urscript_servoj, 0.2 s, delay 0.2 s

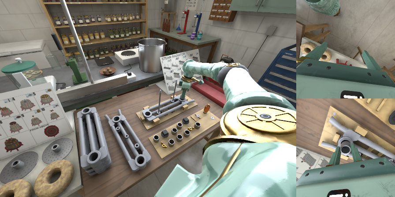R joints 75 75 -87 48 124 -84 -30, 399 -691 72, 0 1 -100, -43 90 1, 32. L joints -15 82 48 134 161 -147 101, 298 398 289, -1 -1 -100, -1 100 -1, 110. Torso joints 306. Base. Head -46 40. Camera 137 -62 579, 53 -55 -65, -72 -69 0
servoj([1.3034, 1.3132, -1.5270, 0.8406, 2.1727, -1.4685, -0.5313]) # right
rq_move(181) # right
servoj([-0.2688, 1.4283, 0.8322, 2.3393, 2.8085, -2.5585, 1.7638]) # left
rq_move(0) # left
set_torso([0.306])
set_base([0.000, 0.000, 0.0000])
set_head([-0.8044, 0.7044])

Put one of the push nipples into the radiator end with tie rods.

servoj([1.2686, 1.2688, -1.5629, 0.7766, 2.1961, -1.4007, -0.5886]) # right
rq_move(255) # right
servoj([-0.2682, 1.4295, 0.8305, 2.3394, 2.8067, -2.5561, 1.7628]) # left
set_base([0.000, 0.000, -0.0001])
